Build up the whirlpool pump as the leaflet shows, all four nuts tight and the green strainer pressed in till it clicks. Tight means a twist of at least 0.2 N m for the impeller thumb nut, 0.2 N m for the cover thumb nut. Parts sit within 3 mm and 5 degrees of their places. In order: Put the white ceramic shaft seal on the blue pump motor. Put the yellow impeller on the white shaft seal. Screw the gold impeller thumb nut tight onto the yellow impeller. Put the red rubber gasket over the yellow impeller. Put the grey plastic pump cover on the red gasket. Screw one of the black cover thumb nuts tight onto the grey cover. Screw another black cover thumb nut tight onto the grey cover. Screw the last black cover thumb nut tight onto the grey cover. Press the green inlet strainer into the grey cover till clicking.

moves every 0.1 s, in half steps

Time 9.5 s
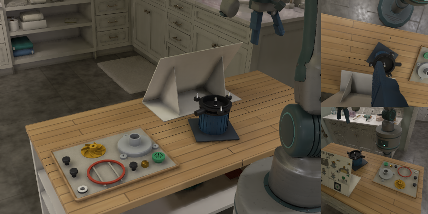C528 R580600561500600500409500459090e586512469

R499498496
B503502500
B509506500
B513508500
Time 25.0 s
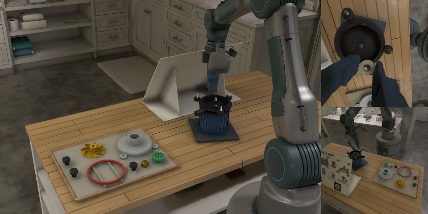C528 R550648564500599485503485401028e571545489

R530536526
R512538508
R500526498502500500500
hold
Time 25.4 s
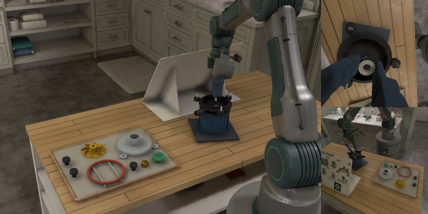C528 R554655568500599486501486401028e572548494

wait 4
R499498496
hold
hold
hold
R498504498
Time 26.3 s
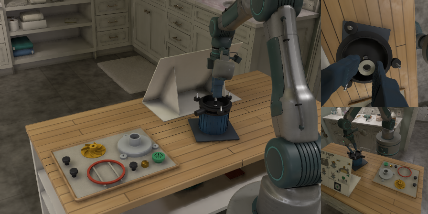C528 R553655568500599486501486401028e572548494

R498510498
R500518498
R500522498
R502532498
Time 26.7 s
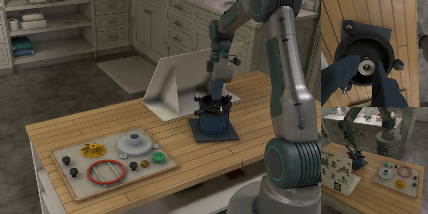C528 R553658568500599486501486401028e571549495

R500538498
R502542498
R500538498
R502524498
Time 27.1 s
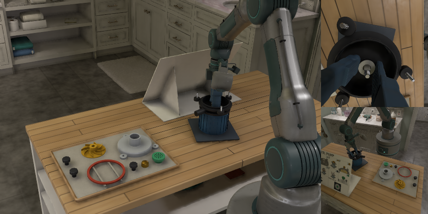C528 R553666568500599486501486401028e571551499

R500508498
hold
hold
R501502496500500500515
R501500494500500500505
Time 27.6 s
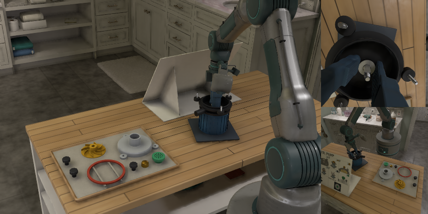C528 R553668568500599487501487401028e570551499

hold
R499500496
R500504498
hold
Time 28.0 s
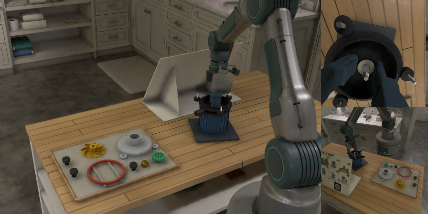C528 R553668567500599487501487401033e571551498

hold
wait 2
R499476496
R494452493498502500505
R468434485500510500500
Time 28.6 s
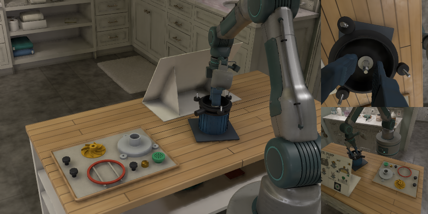C528 R553664567500599486501486401033e571550496

R437438473500520500500
R406458464500528500500
R388482460498532500497
R379500456498534500500
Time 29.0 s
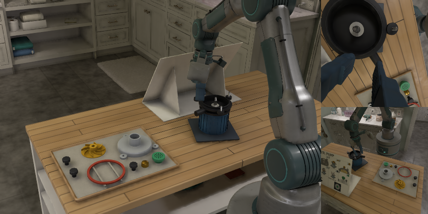C528 R534655560498599487480486403038e566547490

R375504454500536500500
R377506454500536502500
R379506456500536502500
R378510458500536502500
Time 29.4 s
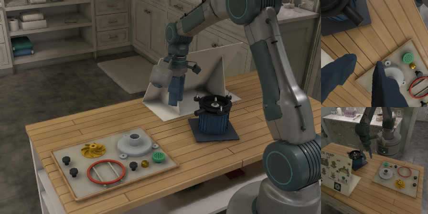C528 R509657552495599488457487411035e556547488

R378514458500536502500
R378518458499536504500
R382520459499536504500
R384520459500536502500
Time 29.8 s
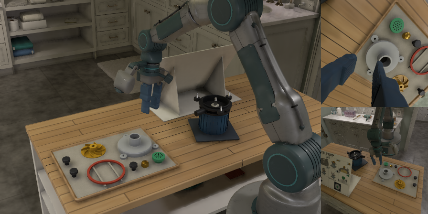C528 R485661544492599489436487424035e545551486

R382520459500536502500
R382520461501536504500
R385520462501536504500
R386522460500536502500
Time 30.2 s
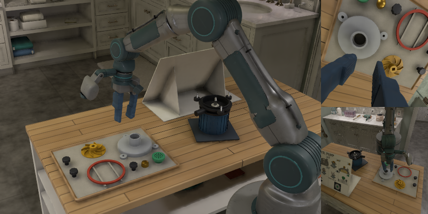C528 R461665536490599492419487443035e533557485

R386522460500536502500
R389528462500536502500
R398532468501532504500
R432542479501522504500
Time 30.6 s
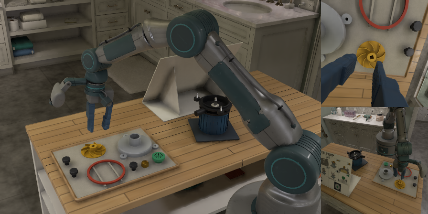C528 R439672529488599495408487463035e520567483

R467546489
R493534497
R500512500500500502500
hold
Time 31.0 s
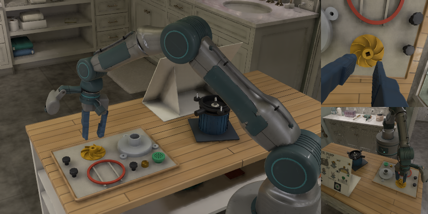C528 R437677529487599495407486466035e516571484

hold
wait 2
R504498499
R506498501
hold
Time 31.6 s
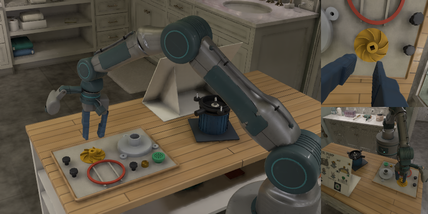C528 R437678529487599495407486465035e516571484

hold
R504496499
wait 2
R503498485500514500500
R504498470500526500500
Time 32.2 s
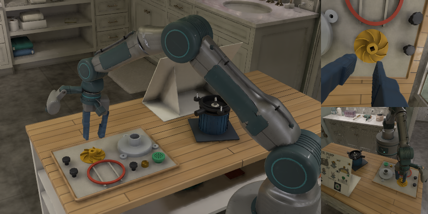C528 R437678528487599495406486468035e517571483

R504498462500532500500
R505496466500532500500
R503498479500522500500
hold
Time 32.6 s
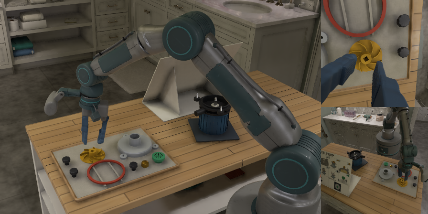C528 R438678522487599498402487488035e517567479

hold
hold
R502514500
R502532498
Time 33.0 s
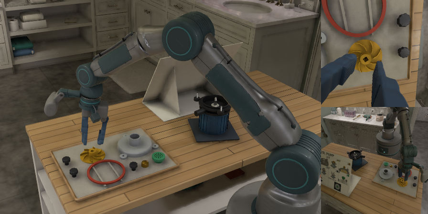C528 R437679522487599498402487488035e517567479

R502546498
R502544500
R504536499
R504526499
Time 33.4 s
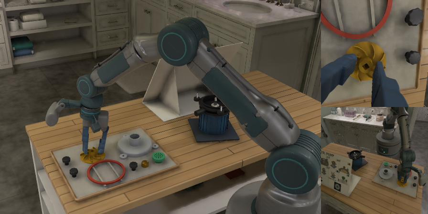C528 R437689522487599498402487488035e514572481

R506512499
R506500499
R506496499500500502485
hold
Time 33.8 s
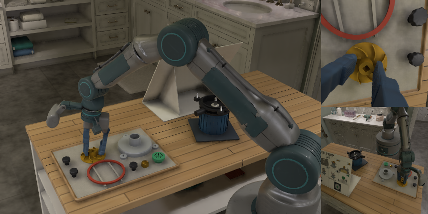C528 R438690522486599498402486488031e514572481

R504498499
hold
hold
hold
R502498500502500500490
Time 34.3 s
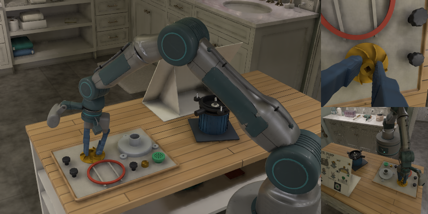C528 R438690522486599498402486488025e514572481

hold
R502496500
R504486499
R504476499
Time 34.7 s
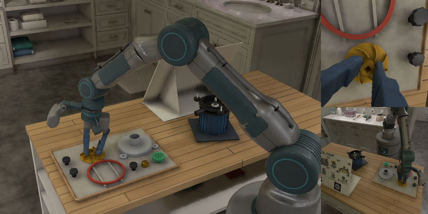C528 R438689522486599499402486488024e514571481

R503460497
R502452498
R500452498
R502460500
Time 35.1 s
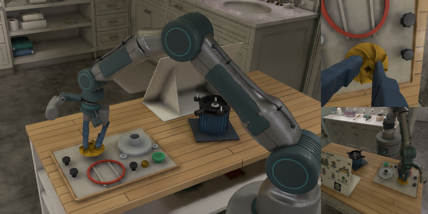C528 R438681522486599499402486488024e517568479

R504478499
R502488500
hold
hold
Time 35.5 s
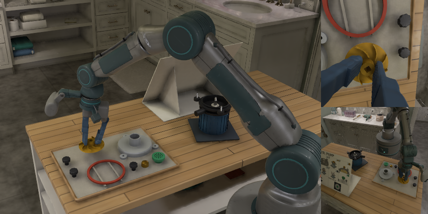C528 R438679522486599499402486488024e517567479

hold
R515478505500502500500
R531458511498506500500
R561444527498512500500
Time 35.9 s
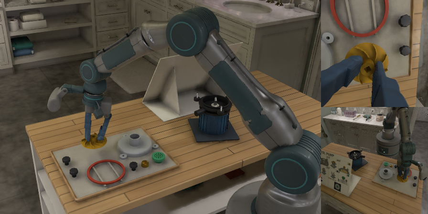C528 R441674523486599499401486491024e520564479

R589446539500518500500
R608448551500522500500
R612450553500524498500
R612450553500524498500
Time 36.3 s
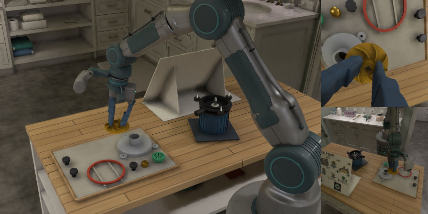C528 R462664533485599501401485506024e533554479

R614450550500524498500
R616450552502524498500
R616450552502524498500
R616452552500524498500
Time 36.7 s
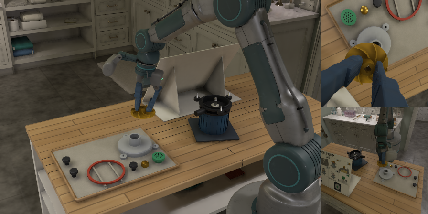C528 R484655543486599503403485522024e547546478

R618454551500524498500
R619460553500524498500
R619466555500524498500
R620472557500524498500
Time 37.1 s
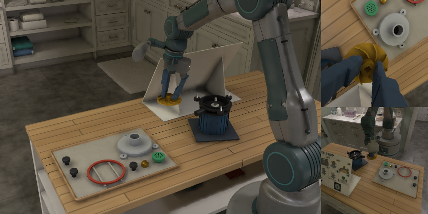C528 R505648553486599505408486536024e559541477

R619478555502524498500
R621484555502524498500
R623488554502524498500
R623490556500524498500
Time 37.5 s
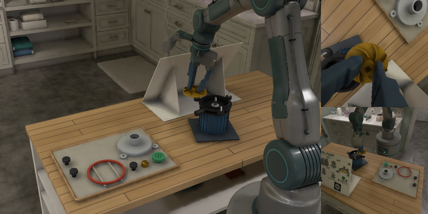C528 R532645565488599507416486552024e568540479

R619496553500522498500
R601508547502520498500
R577522534502516498500
R541534517
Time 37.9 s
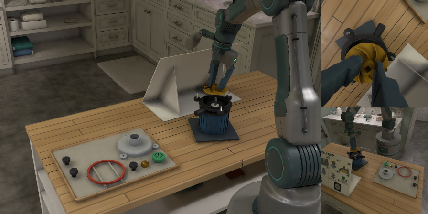C528 R551647573489599508423486562024e574541483

R513538505
R498526498
hold
R499498496
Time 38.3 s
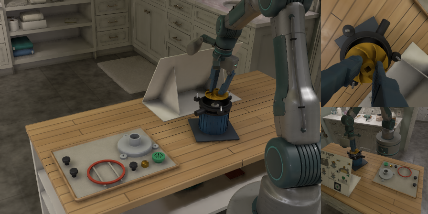C528 R551652574490599509423487562024e574543486

hold
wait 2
R500498498
R497498497
hold
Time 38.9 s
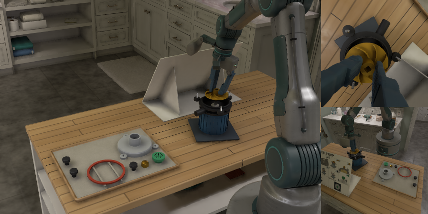C528 R551652574490599509423486562024e574543486

hold
hold
R500504498
R498512498
R498520498
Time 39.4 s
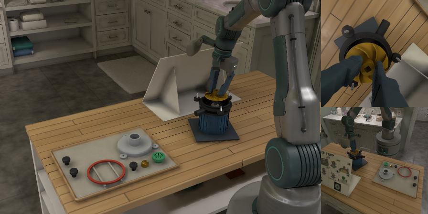C528 R551653574490599508423487562024e574543486

R500524498
R501524496
R503522495
R501526496
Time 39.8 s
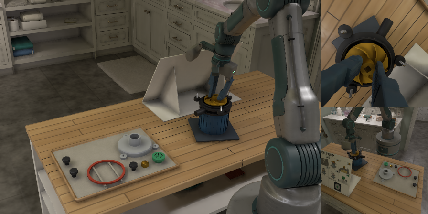C528 R550658574490599509423486562024e574544488

R501532496
R499522496
hold
R499500496
hold
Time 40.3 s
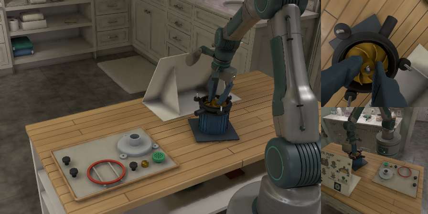C528 R551663574490599509423486562024e573545490

hold
R497498497500500500515
R495496497500500500508
hold
R498496498
hold
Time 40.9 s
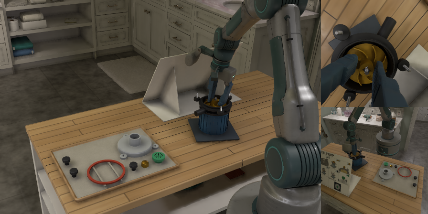C528 R550663574490599509423486562032e573545490

hold
hold
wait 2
R497470497
R492446492500494500503
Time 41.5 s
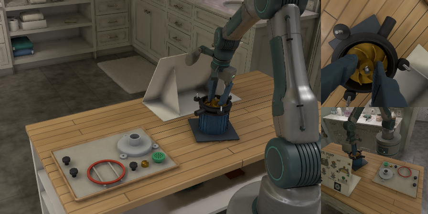C528 R550662574490599509423486562032e573545490

R472442467500472500500
R450464442500448500500
R434486425500432500500
R429498420500428500500
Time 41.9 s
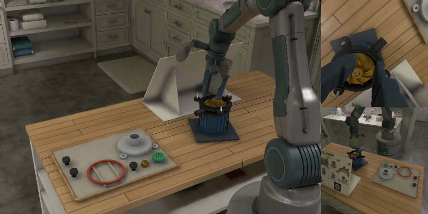C528 R541653565488599506408486537035e572541482

R428504418498426500500
R428508418498426500500
R430510417498426500500
R432514415498428500500
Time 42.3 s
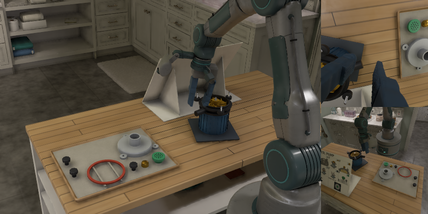C528 R529655551487599500401487493035e567539476

R432518417498428500500
R430522419498426502500
R431526421498426502500
R433528421498428500500
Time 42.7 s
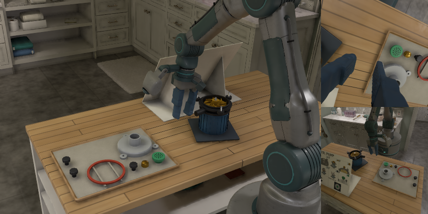C528 R513660533489599493421487440035e561539473

R433530421498428500500
R433532423498428500500
R434532425498426500500
R434534427498428500500
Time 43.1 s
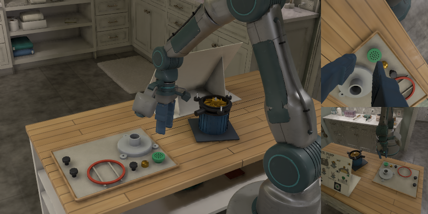C528 R499666518495599488460487409035e552541472

R436538426498430502500
R442544433498434502500
R461552455498454502500
R483556479498478500500
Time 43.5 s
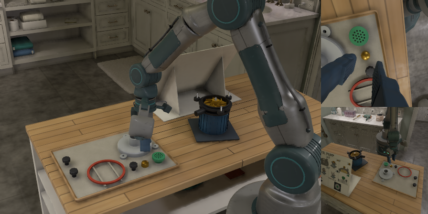C528 R487675505501599487503487401035e541546471

R499538496498494502500
R504514499
hold
hold
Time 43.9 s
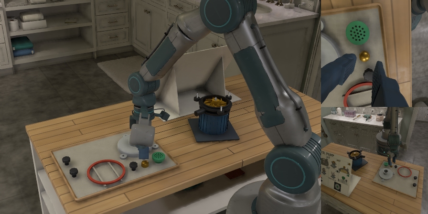C528 R487681505501599486506486401035e539548473

hold
R502498500
hold
R504498501
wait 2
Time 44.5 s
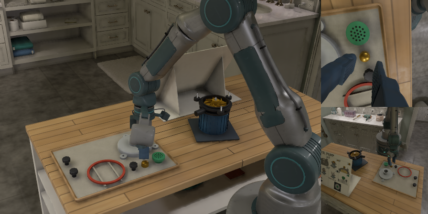C528 R487681505500599486506486401035e539548473

hold
R504514501
R507530503
R507542503
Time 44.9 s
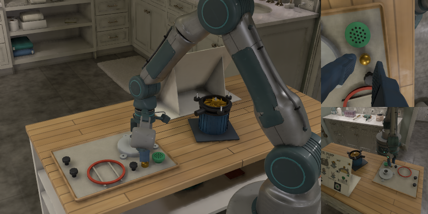C528 R488684505500599486506486401035e537549475

R504542501
R504534499502500500500
R506526499
hold
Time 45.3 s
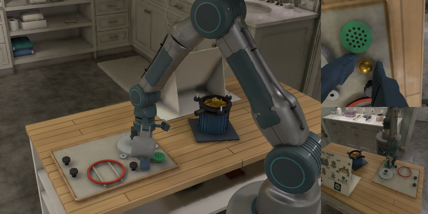C528 R488692505501599486506486401035e534553478

hold
hold
R502498498
hold
hold
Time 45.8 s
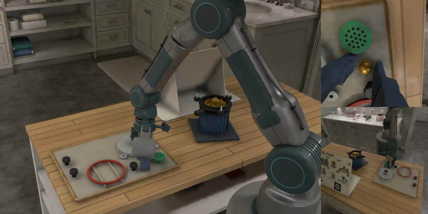C528 R488692505501599487505487401035e534553478

R500500502
R501502504500500500477
hold
hold
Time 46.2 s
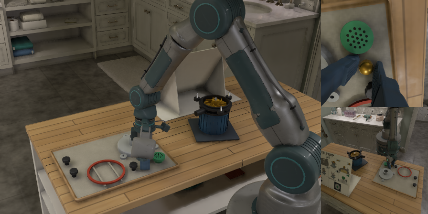C528 R488693506501599487505487401025e533553478

hold
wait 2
R502496500
R502488500
R502476500
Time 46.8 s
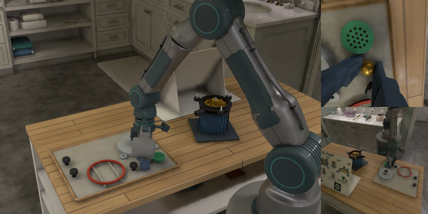C528 R488692506501599486505486401024e533553478

R504462499
R504454499
R504452499
R502460500
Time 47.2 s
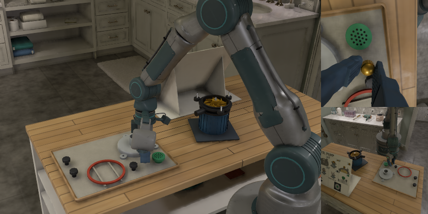C528 R488685506501599487505487401024e537549475

R502476500
R502490500
hold
hold
